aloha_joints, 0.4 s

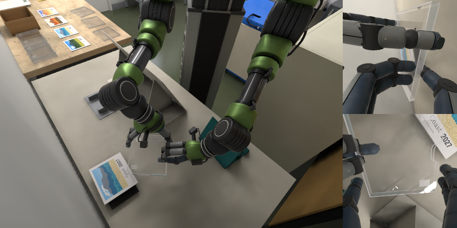R joints 12 3 85 38 -96 78, 470 -235 108, 1 -2 -100, 2 -100 2, 126, tips 0 -73 146, 12 73 147, -12 73 147. L joints -28 25 39 35 -53 -80, 520 -196 115, 3 -95 -32, 0 32 -95, 2, tips 0 31 149, 12 12 125, -12 12 125. Torso joints 836. Base. Camera 778 -173 654, -63 1 -78, -4 100 5
[-0.484, 0.443, 0.682, 0.605, -0.920, -1.390, 0.01, 0.000, 0.031, 0.149, 0.012, 0.012, 0.125, -0.012, 0.012, 0.125, 0.203, 0.045, 1.485, 0.664, -1.669, 1.363, 1.00, 0.000, -0.073, 0.146, 0.012, 0.073, 0.147, -0.012, 0.073, 0.147, 0.836, 0.000, 0.000, 0.000]

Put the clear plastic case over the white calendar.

[-0.484, 0.443, 0.683, 0.605, -0.921, -1.390, 0.00, 0.000, 0.014, 0.146, 0.012, 0.021, 0.117, -0.012, 0.021, 0.117, 0.207, 0.033, 1.607, 0.674, -1.757, 1.429, 1.00, 0.000, -0.075, 0.145, 0.012, 0.073, 0.147, -0.012, 0.074, 0.147, 0.836, 0.000, 0.000, 0.000]
